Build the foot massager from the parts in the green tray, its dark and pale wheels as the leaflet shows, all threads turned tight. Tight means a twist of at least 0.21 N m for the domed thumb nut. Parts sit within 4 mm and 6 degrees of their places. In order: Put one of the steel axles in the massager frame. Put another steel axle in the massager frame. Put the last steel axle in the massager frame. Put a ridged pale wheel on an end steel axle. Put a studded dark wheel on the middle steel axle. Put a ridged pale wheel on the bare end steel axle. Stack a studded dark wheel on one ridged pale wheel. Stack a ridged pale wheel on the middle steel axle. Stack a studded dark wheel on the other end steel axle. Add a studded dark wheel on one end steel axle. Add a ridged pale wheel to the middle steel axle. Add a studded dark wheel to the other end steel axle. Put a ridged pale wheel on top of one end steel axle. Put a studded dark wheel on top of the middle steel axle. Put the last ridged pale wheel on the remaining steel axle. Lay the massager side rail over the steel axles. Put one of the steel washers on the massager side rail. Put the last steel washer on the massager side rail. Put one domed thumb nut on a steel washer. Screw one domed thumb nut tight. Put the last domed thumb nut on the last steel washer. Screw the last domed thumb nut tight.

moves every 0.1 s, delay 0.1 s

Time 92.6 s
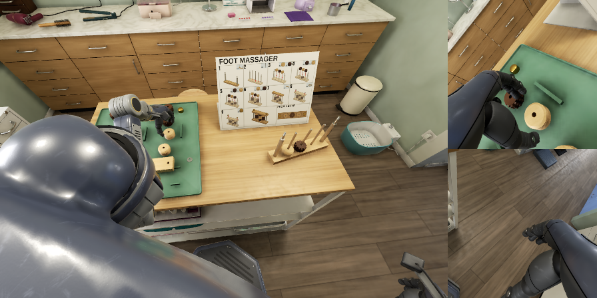C555 R603638234481598492591521536096t515488623i521606624m504606625r487607622l472604602e534629202 L439641371500600500475500403065t515493624i524413625m507413625r490460565l479461559e439626279 E533556

hold
L501499498
hold
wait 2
L500503499m500501500
L500507499t500499500m500501500
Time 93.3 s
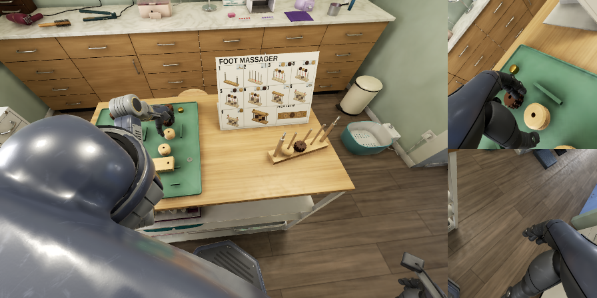C555 R603638234481598492591521536096t515488623i521606624m504606625r487607622l472604602e534629202 L439641371500600500475500403065t515493624i524413625m507413625r490460565l479461559e439626279 E533556

L500514499t501495500i499503500m500502500
L500518499t500498500m500502500
L500515499t500496500m500502500
L500510498t500501500i500501500
L500505499500500500500
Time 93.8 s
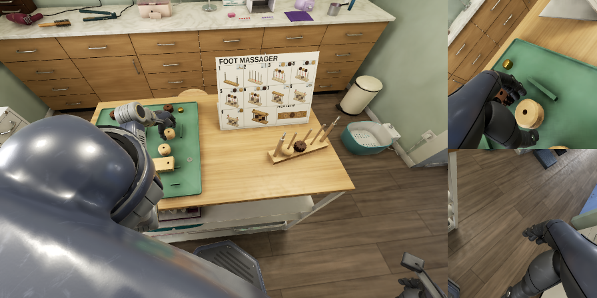C555 R603638233481598492591521536096t515488623i521606624m504606625r487607622l472604602e534629202 L439649371500600500475500403059t515490624i523416625m506415625r490460565l479461559e442627277 E533556

hold
hold
Lt500496500i500504500m500504500
Lt500488500i500512500m500512500
Lt500488500i500512500m500512500
Lt500498500i500503500m500504500
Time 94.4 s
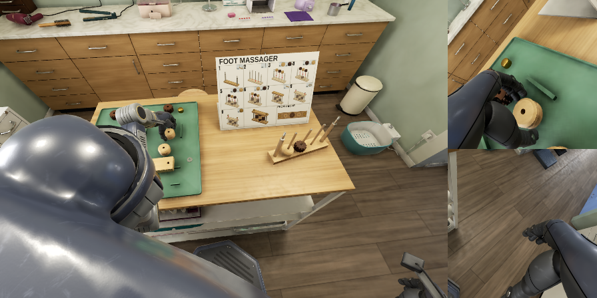C555 R603638234481598492591521536096t515488623i521606624m504606625r487607622l472604602e534629202 L439650371500600500475500403051t515487624i523420625m506420625r490460565l479461559e443627277 E533556

Lt500497499i500500499m500500499
Lt501491499i500502500m500502499r500499498l500500498
Lt501488498i500504499m500504498r500500497l501500497
Lt501491499i500505500r500500497
Lt500490499i499508499m500507499r500500497l501499497
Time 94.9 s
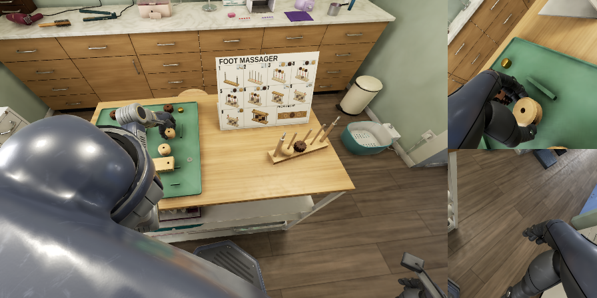C555 R603638233481598492591521536096t515488623i521606624m504606625r487607622l472604602e534629202 L439650371500600500475500403042t515481624i524424625m507424625r490460564l479461558e443627277 E533556

Lr500500497
Ll500500498
L500498498t501488498i499506499r500499497l500500498
L500493498
L502486499m500505499r500499497l500499498
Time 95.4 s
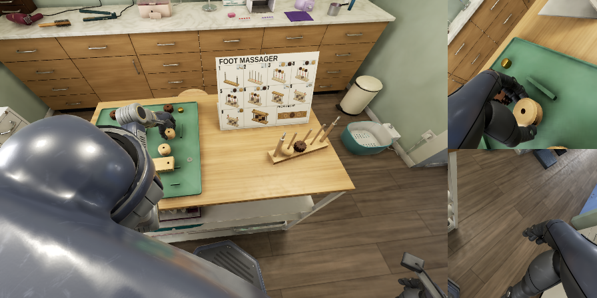C555 R603638233481598492591521536096t515488623i521606624m504606625r487607622l472604602e534629202 L439649371500600500475500403041t515482625i524426625m507426625r490460560l479460554e443627277 E533556

L511477499
L521471497e492496508
L533472496r500499499l500499499
L542476496
L548480496
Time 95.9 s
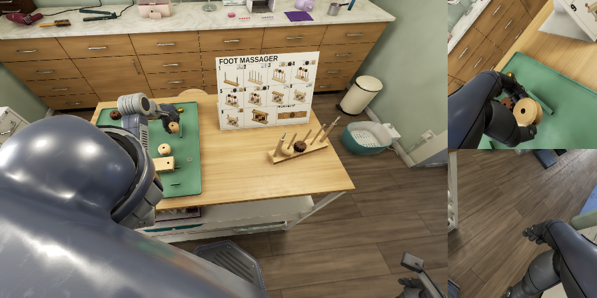C555 R603638234481598492591521536096t515488623i521606624m504606625r487607622l472604602e534629202 L448637371500600500475500403041t515482624i523426625m507426625r490459557l478459552e440626280 E533556

L549482496r499499499
L549484495
L548485495
L549485496e501492524
L549486496e502490528
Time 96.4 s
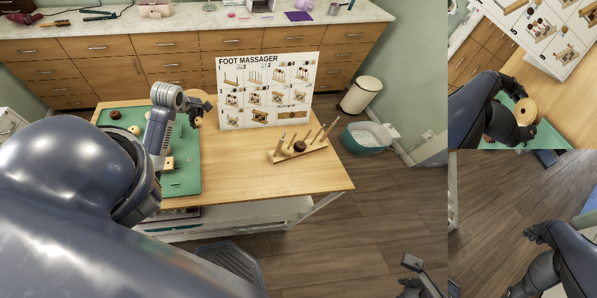C555 R603638233481598492591521536096t515488623i521606624m504606625r487607622l472604602e534628202 L475628369500600500475500403041t515482624i523426625m507426625r490458556l478459551e442624289 E533556

L549486495
L549486495
L549487496500501499500
L549487496
L549487495
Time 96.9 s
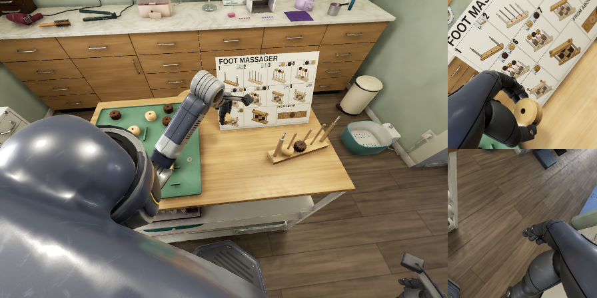C555 R603638233481598492591521536096t515488623i521606624m504606625r487607622l472604602e533628202 L503621367500600500474500403041t515482624i523426625m507426625r490458556l478459551e447618305 E533556

L549487495500500500500e526480530
L549487496
L549487496
L549487495
L549487495
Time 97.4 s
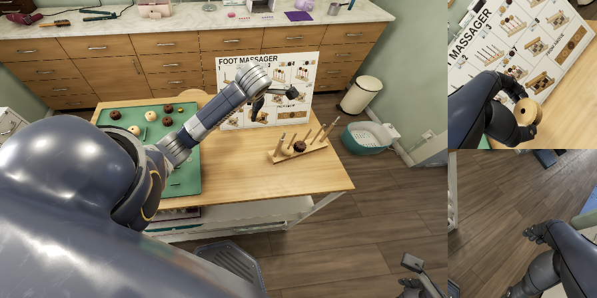C555 R602638233481598492591521536096t515488623i521606624m504606625r487607622l472604602e533628202 L531614365500600500474500403041t515482624i523426625m507426625r490458556l478459551e463608320 E533556

L549487495
L549488495e538476510
L549489496e538474507
L549489496
L550490495500501499500
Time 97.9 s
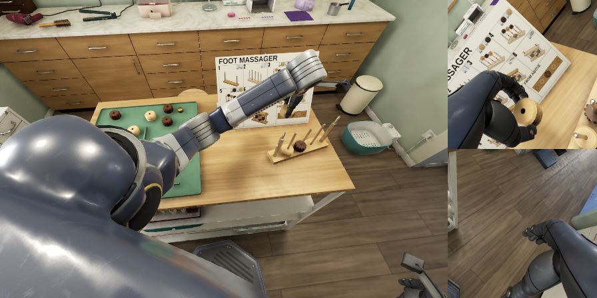C555 R602638233481598492591521536096t515488623i521606624m504606625r487607622l472604602e533628202 L556608363500600500474499403041t515482624i523426625m507426625r490458556l478459551e484595327 E533556

L549492495
L546496496
L540500496
L528502497
L516503499
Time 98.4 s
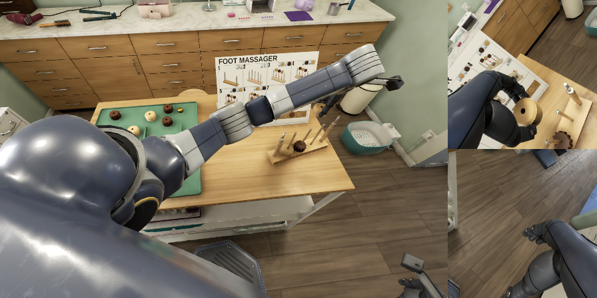C555 R602638233481598492591521536096t515488623i521606624m504606625r487607622l472604602e533628202 L585605361500600499474499404041t515482624i523426625m507426625r490458556l478459551e505582322 E533556

L506501500
L500500500
hold
hold
hold
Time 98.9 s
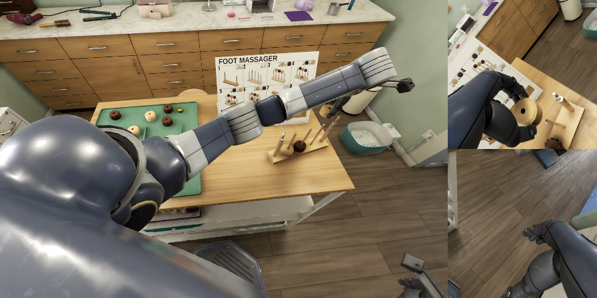C555 R602638233481598492591521536096t515488623i521606624m504606625r487607622l472604602e533628202 L590606361500600499474499404041t515482624i523426625m507426625r490458556l478459551e509580320 E533556

hold
L497500500
hold
hold
hold
L500504496
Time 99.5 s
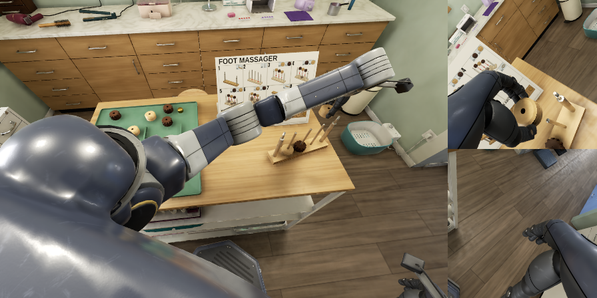C555 R602638233481598492591521536096t515488623i521606624m504606625r487607622l472604602e533628202 L589606361500600500473500404041t515482624i523426625m507426625r490458556l478459551e509580320 E533556

L502509493
L503512491
L503514491
L502513493
L500510497
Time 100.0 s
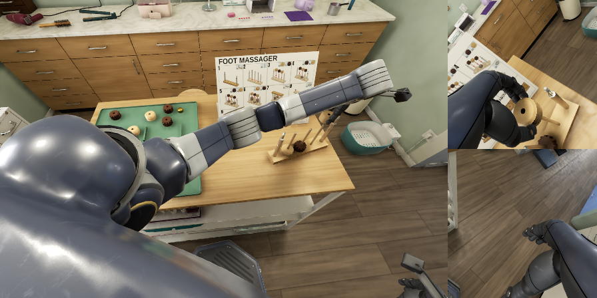C555 R602638233481598492591521536096t515488623i521606624m504606625r487607622l472604602e533628202 L591611358500600499473499404041t515482624i523426625m507426625r490458556l478459551e509583319 E533556

L499508499
L499510499
L499515499e498503500
L499521500
L498525500
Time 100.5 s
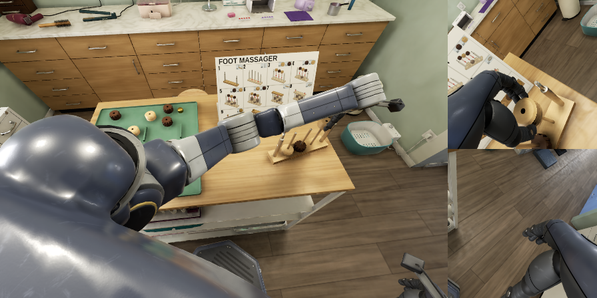C555 R602638233481598492591521536096t515488623i521606624m504606625r487607622l472604602e533628202 L592617357500600499473500404041t515482624i523426625m507426625r490458556l478459551e508585318 E533556

L498527499
L499528499
L499528499
L499521499
L498514500
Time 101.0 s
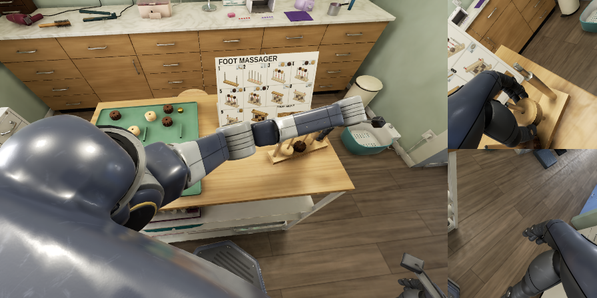C555 R602638233481598492591521536096t515488623i521606624m504606625r487607622l472604602e533628202 L591634357500600499473499404041t515482624i523426625m507426625r490458556l478459551e507591315 E533556

L498507499
L498502499
hold
hold
hold
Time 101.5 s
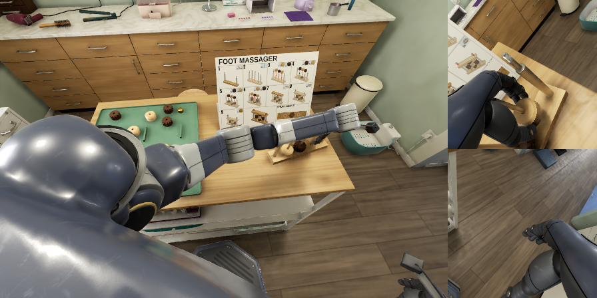C555 R602638233481598492591521536096t515488623i521606624m504606625r487607622l472604602e533628202 L591638357500600499473500404041t515482624i523426625m507426625r490458556l478459551e506593314 E533556

hold
L500498500
hold
L499499499
hold
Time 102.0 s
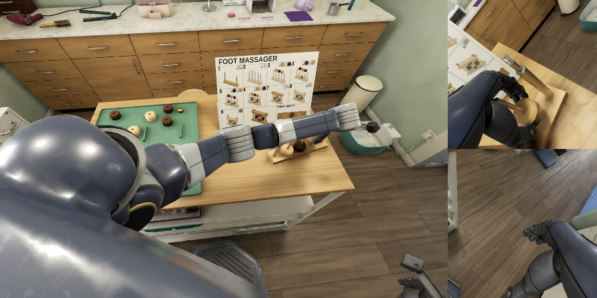C555 R602638233481598492591521536096t515488623i521606624m504606625r487607622l472604602e533628202 L592638357500600499473500404041t515482624i523426625m507426625r490458556l478459551e507593314 E533556

hold
Lt501491499i500504499m499504499
Lt500497500i500501500m500501500
Lt500501500i500499500m500499500
Lt500502500i500498500m501498500
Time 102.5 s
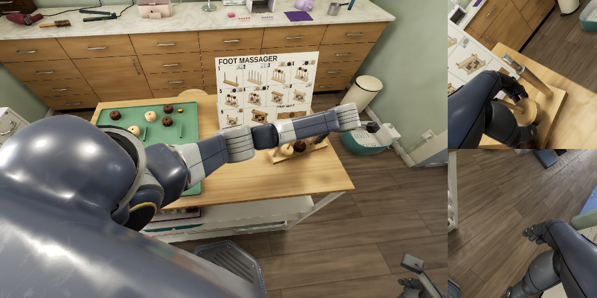C555 R602638233481598492591521536096t515488623i521606624m504606625r487607622l472604602e533628202 L591638357500600499473500404042t515482625i524425625m506425625r490458556l478459551e507593314 E533556

Lt500503500i500497500m500497500
Lt500504500i500496500m500496500
Lt500506500i500494500m500493500r500500503l500501502
Li500495500r500501504l501502506
Lr500502507l500501504
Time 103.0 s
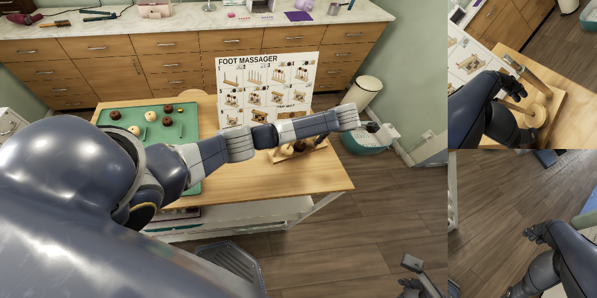C555 R602638233481598492591521536096t515488623i521606624m504606625r487607622l472604602e533628202 L591638357500600499473500404054t515488625i524419625m507419626r490458557l478459552e507593314 E533556

Lr500500504
L499498500r500499503l500500502
L499493499r500500502
L499486499r500500502
L498475500l501500502
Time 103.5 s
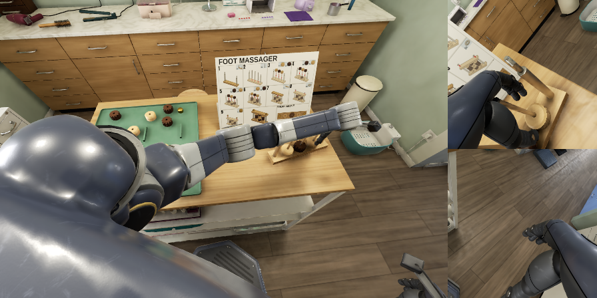C555 R602638233481598492591521536096t515488623i521606624m504606625r487607622l472604602e533628202 L592636357500600500473500404058t515490625i524417625m507416626r490459564l478460557e507592315 E533556

L498465500i500499500r500500501
L495462500r500501501
L488464501500499501500l500501501e497489510
L473471504500497501500r500501501e484498514
L458480507500496500500t500501500m500499500e473509515
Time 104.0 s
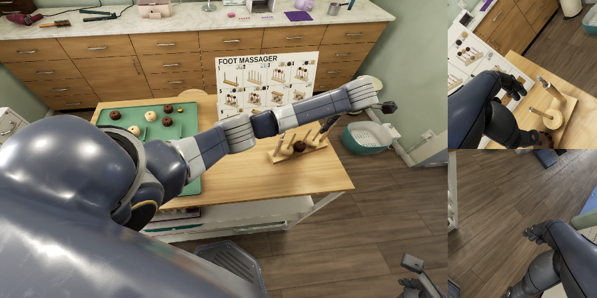C555 R602638233481598492591521536096t515488623i521606624m504606625r487607622l472604602e533628202 L588618358500600500475500403058t515490625i524416625m507416626r490459565l478461560e506587318 E533556

L450490509500496500500e466516513
L447496509500496500500i500499500
L447501509500495501500
L448503509499495501500
L449505509499495500500
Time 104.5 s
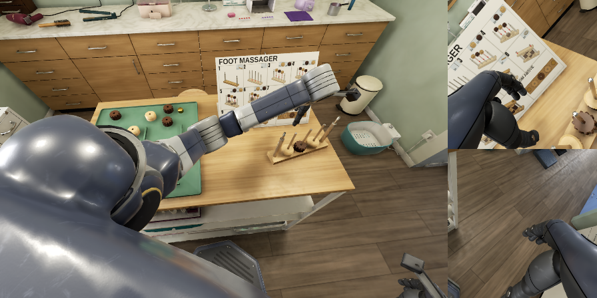C555 R602638233481598492591521536096t515488623i521606624m504606625r487607622l472604602e533628202 L561614363500600500483500401060t515491625i524416625m507416626r490460566l478461560e488596324 E533556

L448505509500495500500m500499500e463517498
L448505508500496501500
L448506508500496501500
L449507509500495501500
L450507509500495501500t500501500i500499500
